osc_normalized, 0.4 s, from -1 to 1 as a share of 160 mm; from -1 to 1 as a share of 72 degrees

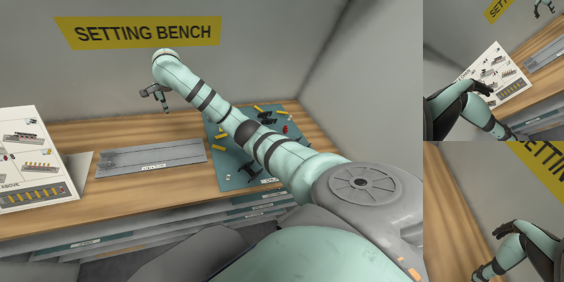R 607 -121 153, -1 1 -100, 100 6 0, 74, tips 13 -4 104, 18 82 105, 3 83 105. L 323 340 265, -1 0 -100, -100 -1 1, 81, tips 13 10 103, 18 -89 104, 3 -90 105. Base. Head -29 47. Camera 108 -37 540, 53 -33 -78, -48 -87 4

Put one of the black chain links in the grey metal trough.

[0.000, -0.725, 0.001, 0.041, 0.005, 0.169, -0.59, 0.001, 0.037, 0.004, 0.000, -0.022, 0.004, 0.000, -0.012, 0.000, 0.000, 0.000, 0.000, 0.000, 0.000, 0.000, -1.00, 0.000, 0.000, 0.000, 0.000, 0.000, 0.000, 0.000, 0.000, 0.000, 0.000, 0.000, 0.000, 0.000, 0.000]
